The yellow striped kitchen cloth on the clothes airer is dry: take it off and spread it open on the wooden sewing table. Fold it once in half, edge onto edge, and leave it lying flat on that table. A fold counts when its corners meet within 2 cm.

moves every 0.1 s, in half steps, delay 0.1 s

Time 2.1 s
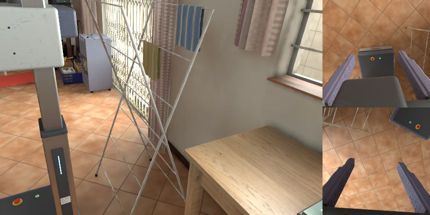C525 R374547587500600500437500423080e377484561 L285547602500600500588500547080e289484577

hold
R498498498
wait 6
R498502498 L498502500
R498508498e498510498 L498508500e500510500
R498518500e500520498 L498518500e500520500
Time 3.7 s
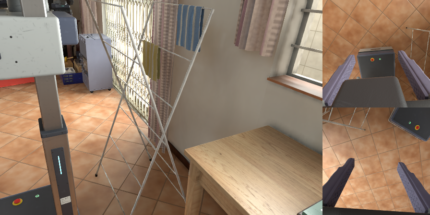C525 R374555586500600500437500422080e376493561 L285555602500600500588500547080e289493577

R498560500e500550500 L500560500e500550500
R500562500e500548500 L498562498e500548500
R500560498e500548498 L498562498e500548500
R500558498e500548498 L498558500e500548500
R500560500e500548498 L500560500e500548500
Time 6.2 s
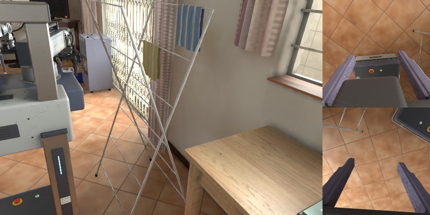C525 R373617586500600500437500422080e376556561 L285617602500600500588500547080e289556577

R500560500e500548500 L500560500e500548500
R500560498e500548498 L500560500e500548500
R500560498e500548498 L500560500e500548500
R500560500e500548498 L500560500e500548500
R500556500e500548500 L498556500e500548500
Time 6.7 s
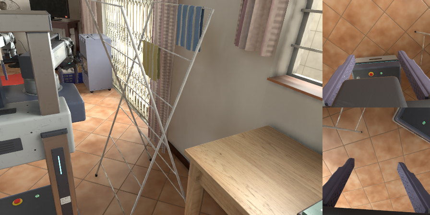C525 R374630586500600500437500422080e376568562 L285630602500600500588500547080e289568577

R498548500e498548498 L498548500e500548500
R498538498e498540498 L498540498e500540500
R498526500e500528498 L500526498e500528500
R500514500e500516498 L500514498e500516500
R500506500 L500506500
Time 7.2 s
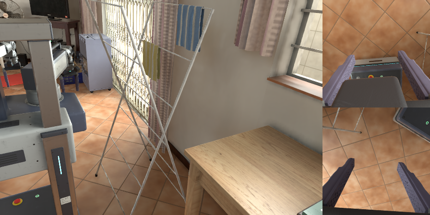C525 R373640586500600500437500422080e376577562 L285640602500600500588500547080e289577577

hold
hold
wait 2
R500502498 L500502500
R500510498e500512498 L500510500e500512500
R500518500e500520498 L500518500e500520500
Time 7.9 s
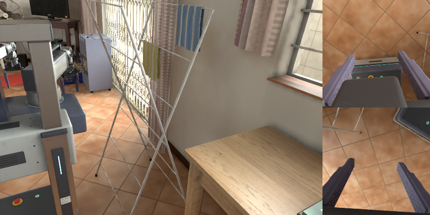C525 R374641586500600500437500422080e376578561 L285641602500600500588500547080e289578577

R498526500e498528500 L498526498e500528500
R498532500e498534500 L498532498e500534500
R500540500e500540498 L498540500e500540500
R500546500e500546498 L500548500e500546500
R500554500e500548498 L500554500e500548500
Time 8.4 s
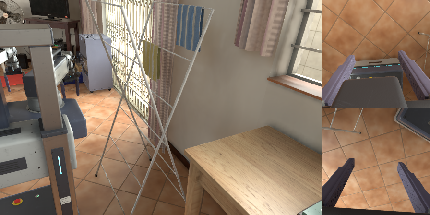C525 R374649586500600500437500422080e376587562 L285649602500600500588500547080e289587577

R498560498e500550498 L500560498e500550500
R500562498e500550498 L500562500e500550500
R500562500e500548498 L500562500e500548500
R500560500e500548500 L500560500e500548500
R498560500e500548500 L500560500e500548500
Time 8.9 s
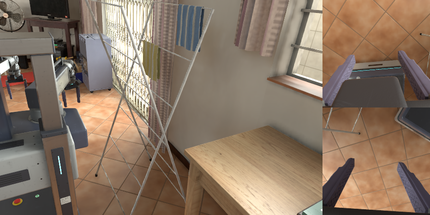C525 R374661586500600500437500422080e376600562 L285661602500600500588500547080e289600577

R498560498e498548498 L500560500e500548500
R500560500e500548498 L500560500e500548500
R500560500e500548500 L500560498e500548498
R500560500e500548500 L498560498e500548498
R500560500e500548498 L498560500e500548500
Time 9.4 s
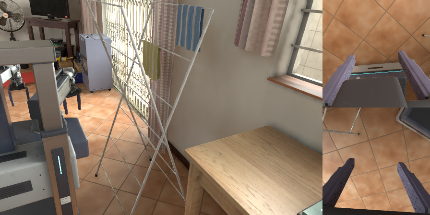C525 R374674586500600500437500422080e376612562 L285674602500600500588500547080e289612577

R500560500e500548498 L498560500e500548500
R500562500e500548498 L500562500e500548500
R500562498e500548498 L500562498e500548500
R500562498e500548498 L500562500e500548500
R498560500e500550498 L500560500e500550500
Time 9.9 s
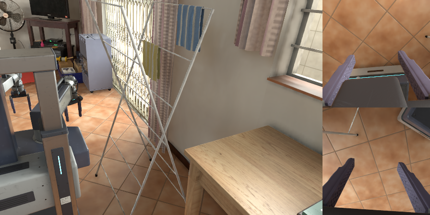C525 R374686586500600500437500422080e376625561 L285686602500600500588500547080e289625577

R498560500e498548500 L500560500e500548500
R500560500e500548500 L500560500e500548500
R500560500e500548498 L500560500e500548500
R500560500e500548498 L500560500e500548500
R500562500e500548498 L500562498e500548498
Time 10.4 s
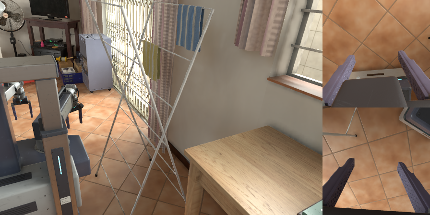C525 R374699586500600500437500422080e376637562 L285699602500600500588500547080e289637577

R500560498e500548498 L500560498e500548498
R500558500e500548498 L500560500e500548500
R498560500e498548498 L500560500e500548500
R498560500e498550500 L498560500e500550500
R500560498e500548498 L498560500e500548500
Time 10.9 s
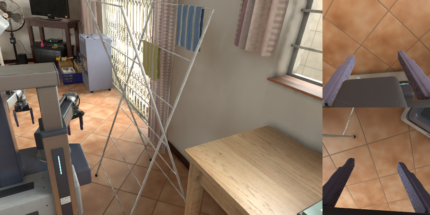C525 R373711586500600500437500422080e376650562 L285711602500600500588500547080e289650577

R500560500e500548498 L498560500e500548500
R500560500e500550500 L500560500e500550500
R500560500e500548500 L500560500e500548500
R500558500e500548498 L500558500e500548500
R500554500e500548498 L500554500e500548500
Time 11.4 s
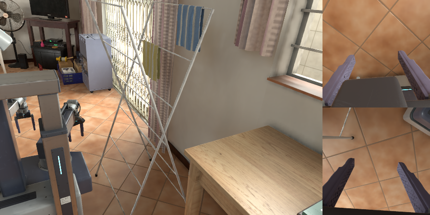C525 R374724586500600500437500422080e376662562 L285724602500600500588500547080e289662577

R500548500e500548498 L500548498e500548498
R500538498e500540498 L500538498e500540498
R500524500e500526498 L500524500e500526500
R500512500e498514498 L500512500e500514500
hold
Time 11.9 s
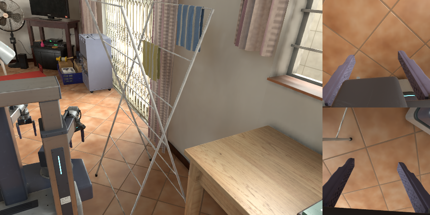C525 R374733586500600500437500422080e376671562 L285733602500600500588500547080e289671577

hold
L500498500
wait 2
R527498499500502500500
R558498496498506500500
R597498491496512499500
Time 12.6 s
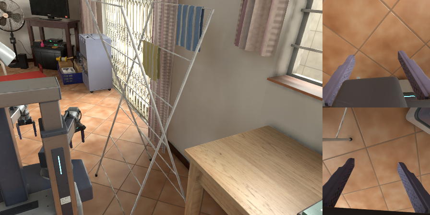C525 R377734586500600500436500423080e380671561 L285734602500600500588500547080e289671577

R620498485494514499500
R636498475494516501500
R637498469496516501500
R638498463498516500500
R635498457498516500500
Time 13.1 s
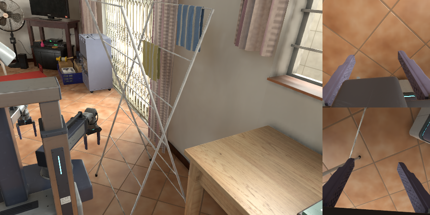C525 R407734581498600496427496431080e405671559 L285734602500600500588500547080e289671577

R631498450498516500500
R630498443500516498500
R627498435502516498500
R624498428503516496500
R619498423503516496500
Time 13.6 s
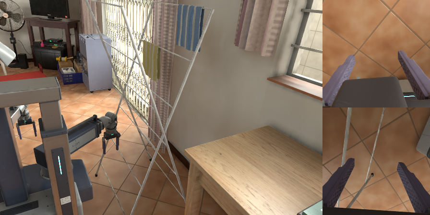C525 R439734568496600497419495442080e430671547 L285734602500600500588500547080e289671577

R611498420503514494500
R599498422503514494500
R581498431501512494500
R556498449501508496500
R534498467501504496500
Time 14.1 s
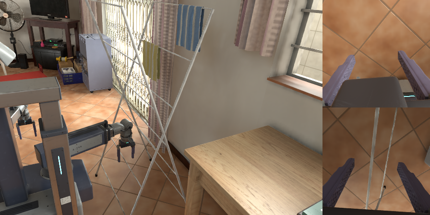C525 R463734550499600500412499452080e445671533 L285734602500600500588500547080e289671577

R515498484
hold
hold
R500498500
hold
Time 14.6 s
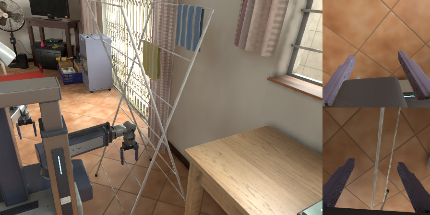C525 R466734547500600500412500453080e446671531 L285734602500600500588500547080e289671577

hold
hold
hold
R500498502
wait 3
R500502500 L500504500
R500516500e500518500 L500516500e500518500
R500534500e500534500 L500534500e500534500
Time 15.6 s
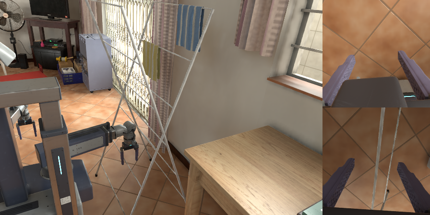C525 R466735547500600500412500453080e446672532 L285735602500600500588500547080e289672577

R498550498e500546500 L498550500e500546500
R498558498e500550500 L498558500e500550500
R498558500e500550500 L498560500e500550500
R500554500e502548502 L500554500e500548500
R500542500e502544502 L500542500e500544500
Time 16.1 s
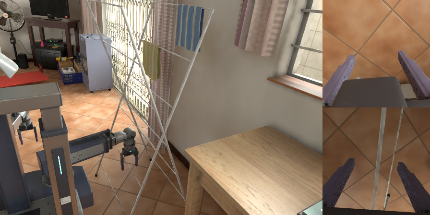C525 R466747547500600500412500453080e446684532 L285747602500600500588500547080e289684577

hold
hold
hold
L500498500
hold
R500498500500500500460
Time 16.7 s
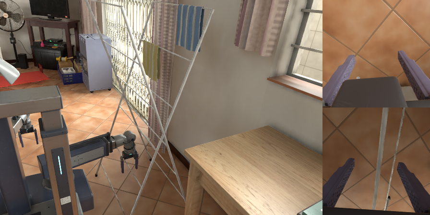C525 R466750547500600500412500453080e446687532 L285750602500600500588500547080e289687577

R500498500500500500460
R500498500500500500460
hold
R500498500500500500460
R498498500500500500460
R498498500500500500460
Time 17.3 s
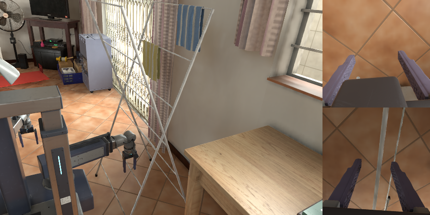C525 R466750547500600500412500453045e446687532 L285750602500600500588500547080e289687577

R500498500500500500460
R500498500500500500460
hold
hold
hold
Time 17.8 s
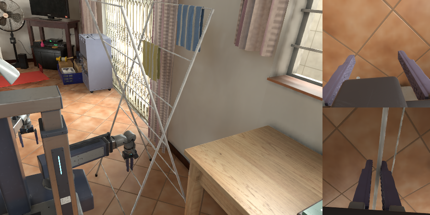C525 R466750547499600500412499453006e446687531 L285750602500600500588500547080e289687577

hold
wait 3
R505498509
R507498517
R509498530
R510498536
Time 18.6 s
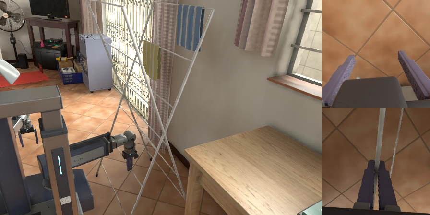C525 R466750549500600500412500453006e447687533 L285750602500600500588500547080e289687577

R509498542
R509498542
R509498542
R509498542
R509498542
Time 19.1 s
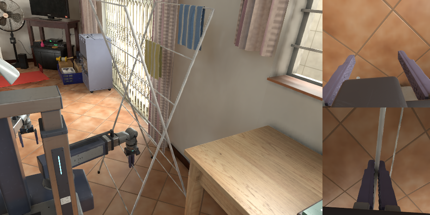C525 R468750558500600500412500453006e450687541 L285750602500600500588500547080e289687577

R509498542
R509498542
R509498542
R509498542
R509498542
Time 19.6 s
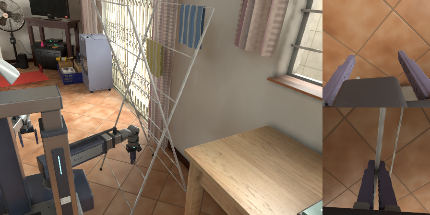C525 R470750566500600500412500453006e452687549 L285750602500600500588500547080e289687577

R509498542
R507498540
R507498532
R504498523
R503498515
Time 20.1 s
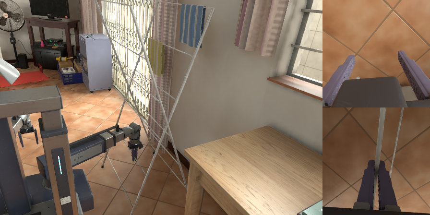C525 R471750573500600500412500453006e454687555 L285750602500600500588500547080e289687577

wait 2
R501498506500498498540
R501498506500498498540
R501498506502500500540
R501498504500500500540
R500498500500500500540
